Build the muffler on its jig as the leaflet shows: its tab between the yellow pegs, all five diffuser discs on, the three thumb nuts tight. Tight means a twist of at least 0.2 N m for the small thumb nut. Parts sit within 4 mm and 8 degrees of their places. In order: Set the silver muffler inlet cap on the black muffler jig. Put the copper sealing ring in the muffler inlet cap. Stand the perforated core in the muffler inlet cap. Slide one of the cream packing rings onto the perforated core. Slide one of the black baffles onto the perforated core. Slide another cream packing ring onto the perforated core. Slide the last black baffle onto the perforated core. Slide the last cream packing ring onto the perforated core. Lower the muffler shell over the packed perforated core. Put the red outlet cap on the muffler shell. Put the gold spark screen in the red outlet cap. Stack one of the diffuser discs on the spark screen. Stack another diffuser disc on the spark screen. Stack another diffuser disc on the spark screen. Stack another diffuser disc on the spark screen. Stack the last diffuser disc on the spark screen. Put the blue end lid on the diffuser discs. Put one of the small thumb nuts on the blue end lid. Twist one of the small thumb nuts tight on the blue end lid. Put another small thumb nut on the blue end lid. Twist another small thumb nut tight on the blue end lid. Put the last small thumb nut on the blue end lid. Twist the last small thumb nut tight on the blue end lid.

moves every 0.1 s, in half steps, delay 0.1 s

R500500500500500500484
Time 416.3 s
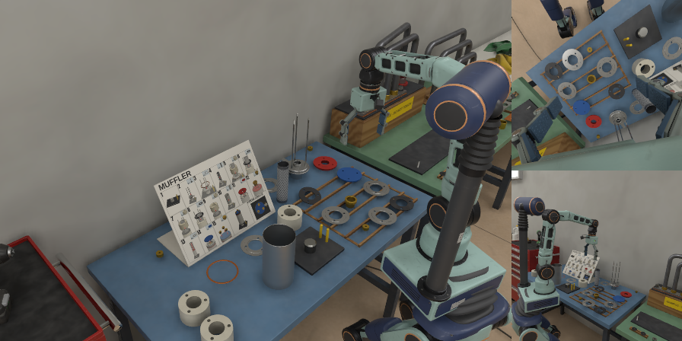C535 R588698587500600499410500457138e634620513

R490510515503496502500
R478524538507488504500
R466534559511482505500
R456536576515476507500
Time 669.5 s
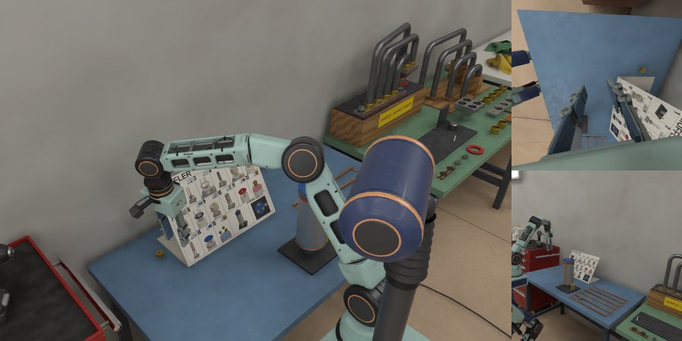C535 R441717490509599514412501548043e522640467

R448562576512476496500
R446562577514474497500e453560529
R448560576516472498500
R448564576514472500500
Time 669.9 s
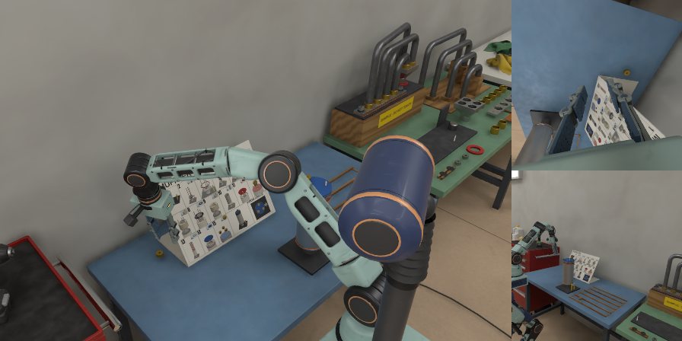C535 R430731506509597524405501531043e510653473

R451568576514472500500
R454570575514472500500
R459572571513474501500
R468576565513476501500
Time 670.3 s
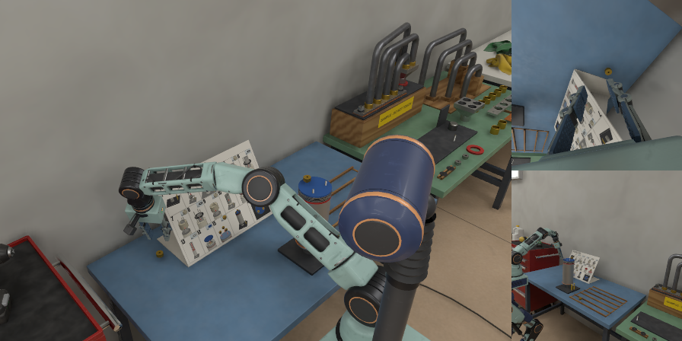C535 R420746523505594534401501511043e501667477

R476574556511480502500
R485556538508486503500
R494538525506492502500
R498518511503496502500
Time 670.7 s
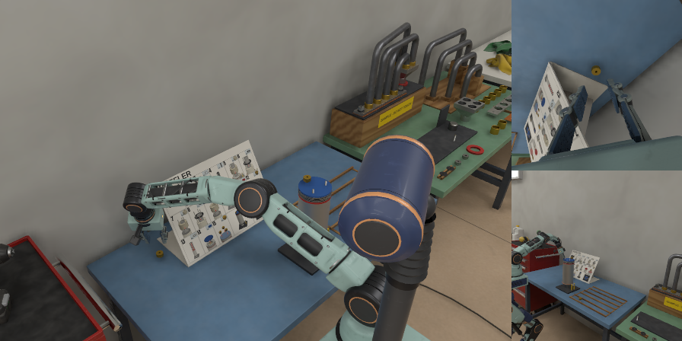C535 R415761534500591541400501497043e497677480

hold
hold
hold
hold
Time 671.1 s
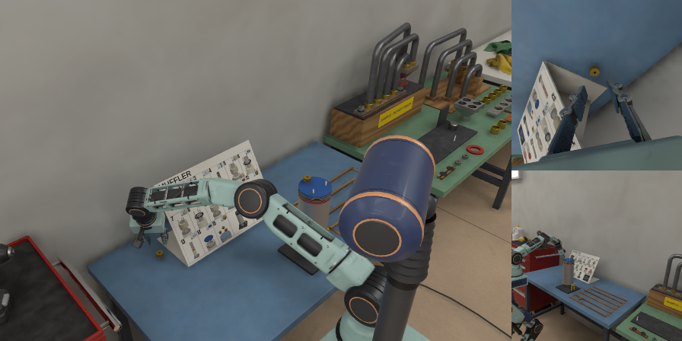C535 R415764536498591542400500495043e497678481

hold
hold
R499500502
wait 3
R500528504e498520511
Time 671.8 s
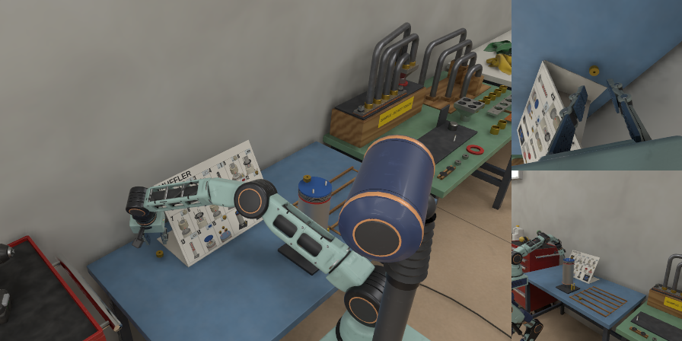C535 R415764536498591542400500495043e497678481

R500558512
R500570512
R501562506
R500546500
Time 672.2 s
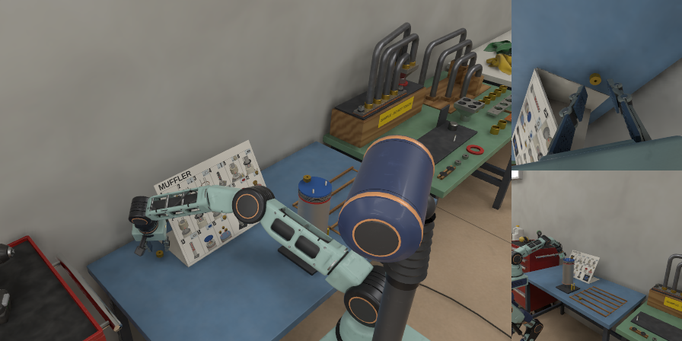C535 R415775538498591542400500495043e496684483

R500530500
R500516500
hold
hold
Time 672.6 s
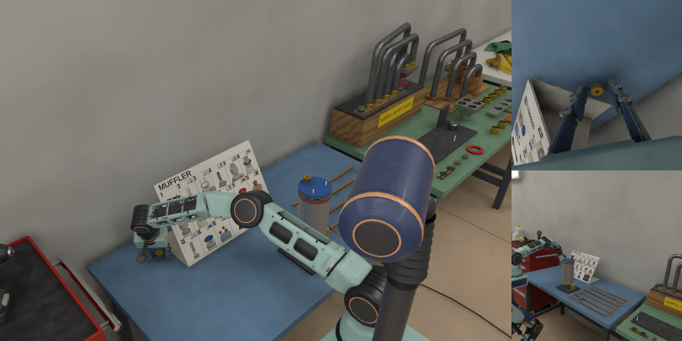C535 R415781538498590543400500495043e495688483

hold
R500500500500500500470
hold
hold
hold
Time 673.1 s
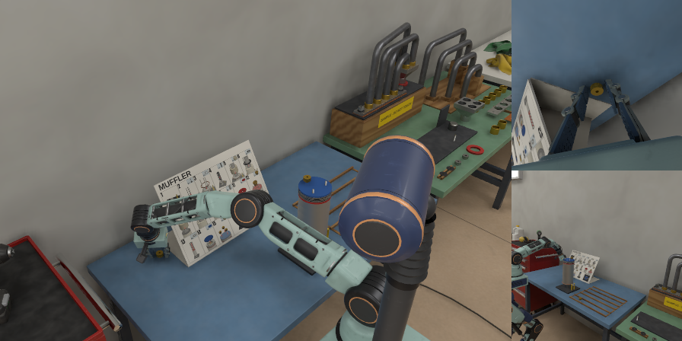C535 R415781538498590543400500495031e495688483

hold
hold
R500482500
R500450500
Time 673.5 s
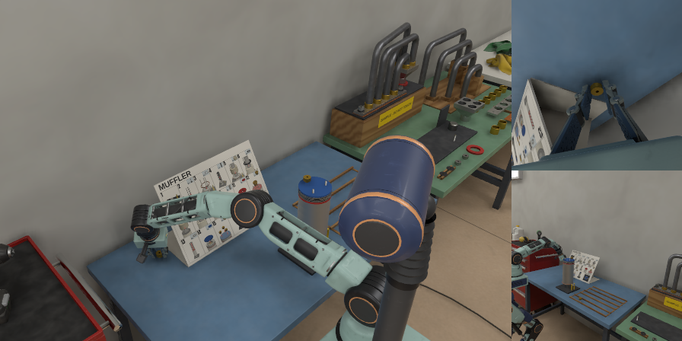C535 R415781538498590543400500495024e495688483

R501418498
R503402499
R504394500
R504394500e515464495
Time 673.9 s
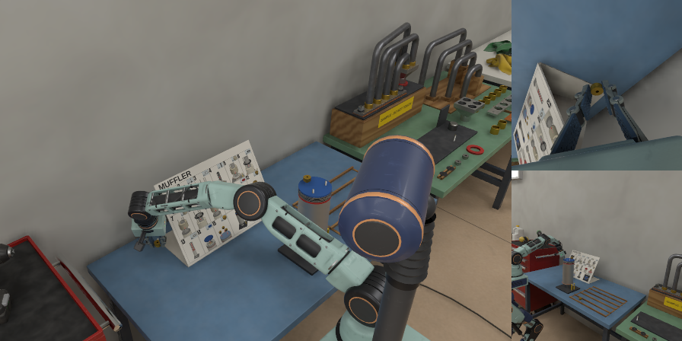C535 R415765538498590543400500495024e497679482

R504394500
R506394502
R508394498
R511396498
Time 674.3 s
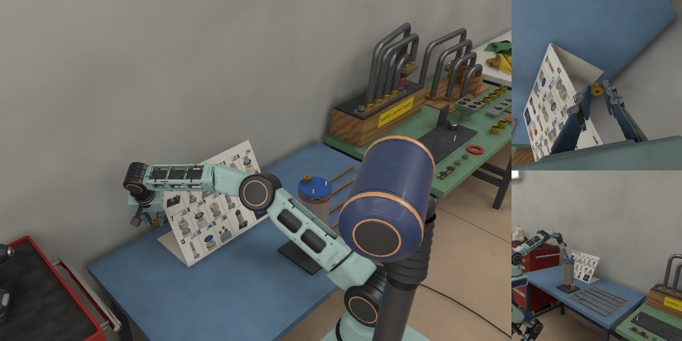C535 R416742538498591542400500495024e500671480

R517392499
R523396501
R533402500500504500500
R545404500500510500500
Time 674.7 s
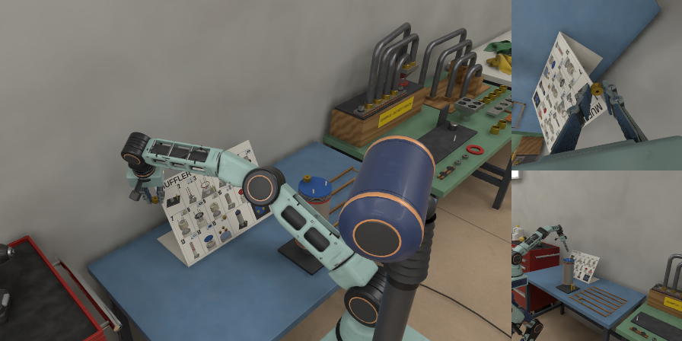C535 R419719538498591542400500495024e503664476

R560414499500516500500
R577428499499522497500e546454499
R589446498499524497500
R598460499498526499500
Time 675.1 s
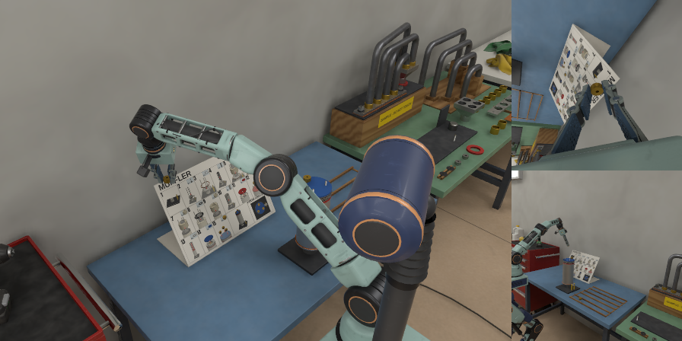C535 R432700537502590543400500506024e510654475

R604472498498528499500
R604480498498528499500
R605486499498528499500
R608488498498528499500
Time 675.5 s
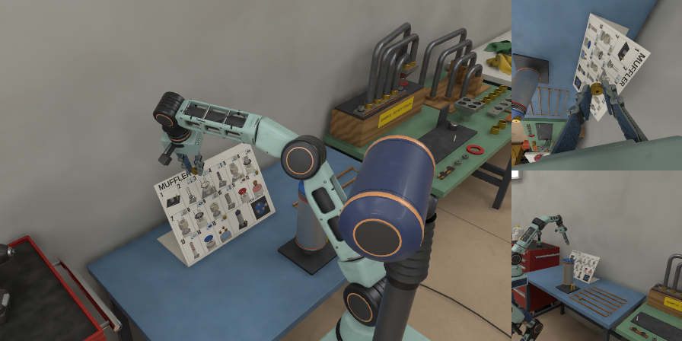C535 R454693537511591541403500526024e526641472

R609492497498528499500
R608494496498528499500
R606496497498528499500
R605498499498530499500
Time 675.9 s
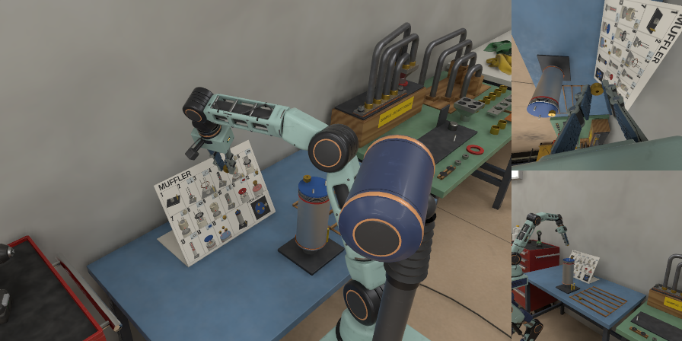C535 R478691537519591538411499546024e541631465

R605498499501530498500
R606498497501528498500
R606498497498528499500
R608500498498528499500
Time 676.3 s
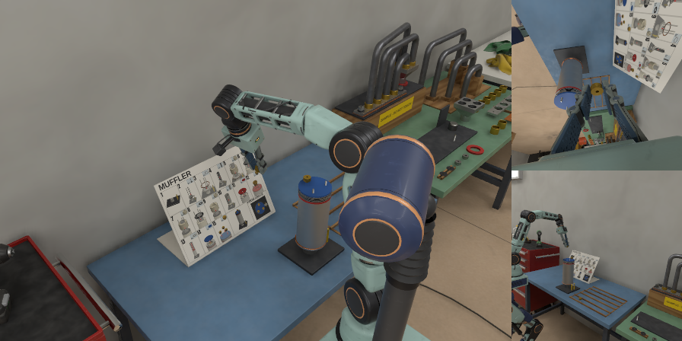C535 R502690536527590533423499564024e551626456

R605500499498528499500
R605500496498528499500
R595504497498524499500
R582506498501518498500
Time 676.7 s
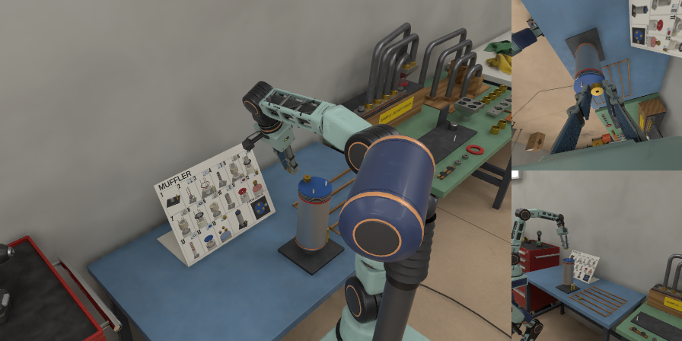C535 R526691535533591526438500579024e557623448

R558510499501510498500
R536514499
R519518500
R507516500
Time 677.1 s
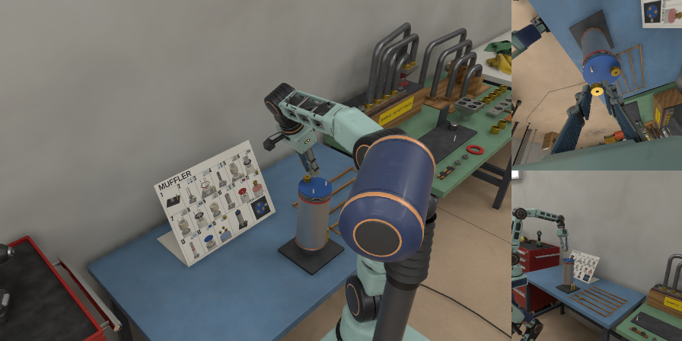C535 R539693535535591523446500584024e560622444

R503510499
hold
hold
hold
hold
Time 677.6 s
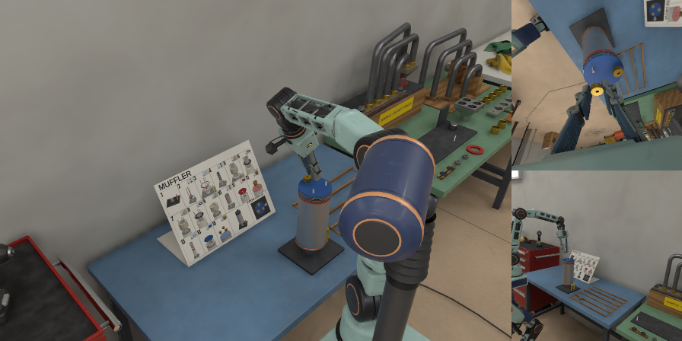C535 R540695535535591523445500584024e560622443

hold
R497524498
R496546495
R498546496
R499534497
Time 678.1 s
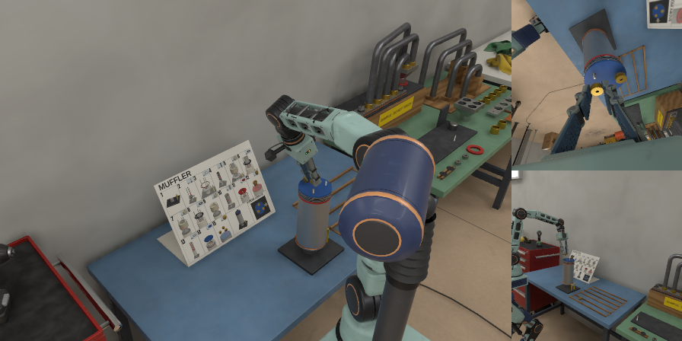C535 R540702534536590523446500584024e560622444

R498524499
R500518500
R500518500
R500518500
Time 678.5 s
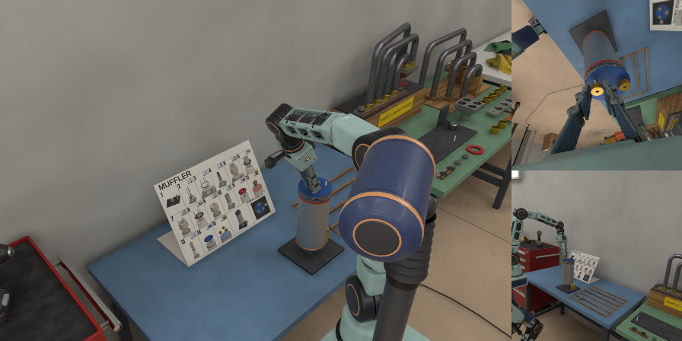C535 R540707534536591523446500584024e559622445

R500510500
R498504499
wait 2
R497504501500500500514
hold
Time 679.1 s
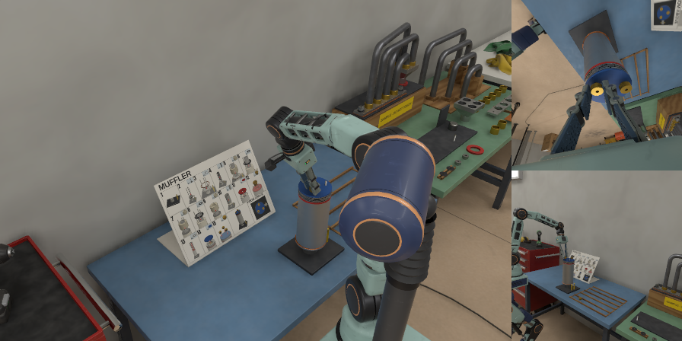C535 R540708534536590523446500584024e559622445

hold
hold
hold
hold
R502500501497500505500
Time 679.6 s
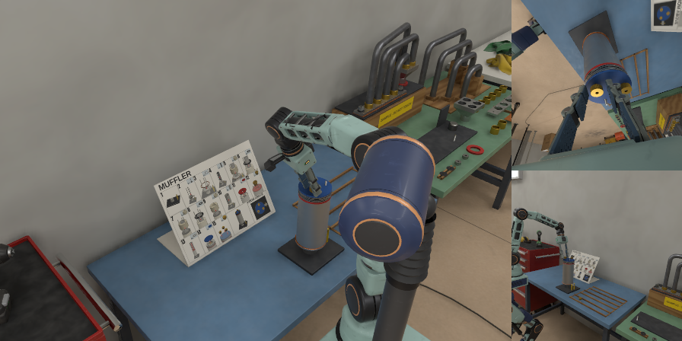C535 R540709534536590523446500584038e559622446

R502500501492500512500
R504502500488500518500
R504502500486500522500
R505500503485500524500
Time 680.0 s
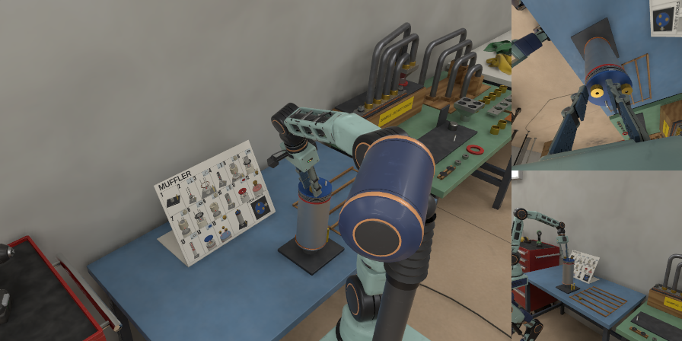C535 R540709534528594518446500584038e560622446

R505500503485500524500
R503502502485500524500
R503500502486500522500
R503500502488500518500
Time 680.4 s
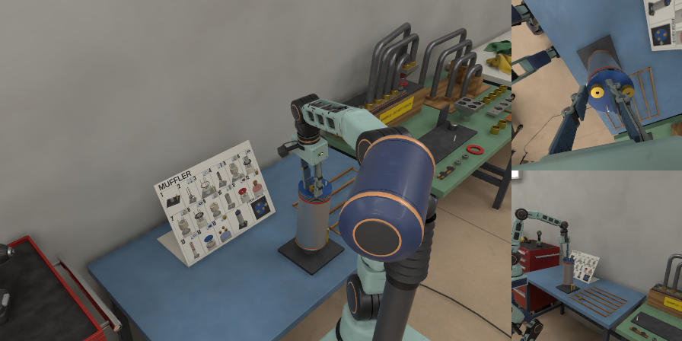C535 R541709535511599507446500584038e562623448

R503500502491500513500
R502502501495500508500e511502512
hold
hold
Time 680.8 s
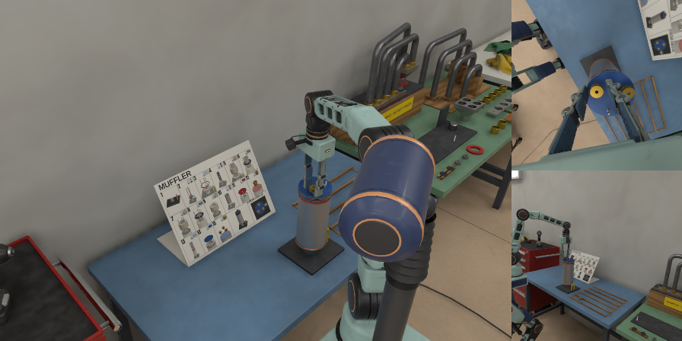C535 R541709535500600500446500584038e563623451

hold
hold
hold
R500500500500500500495
hold
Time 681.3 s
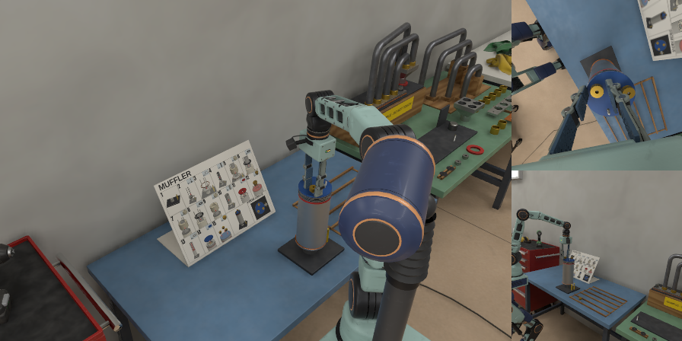C535 R542709535500600500446500584038e564623451

hold
hold
R500500500498478499500
R500500500498436499500
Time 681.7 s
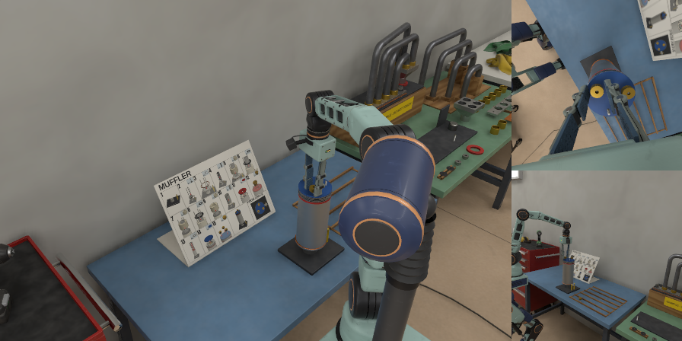C535 R542709535500600500446500584033e564623451

R500500500500408500500
R500500500500402500500
R500500500501400498500
R500500500501398498500
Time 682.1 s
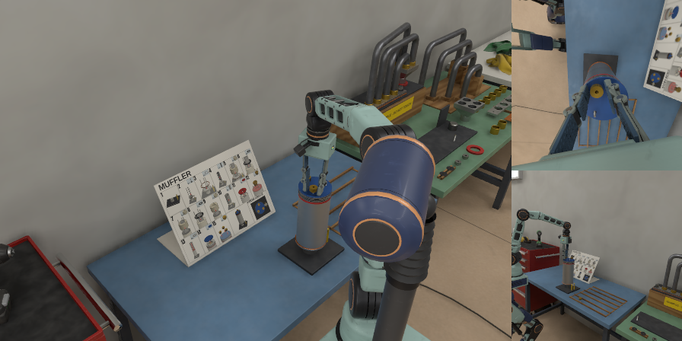C535 R542709535500600500408500539033e564623452

R500500500500400500500
R500500500498400499500
R500500500498402499500
R500500500500400500500
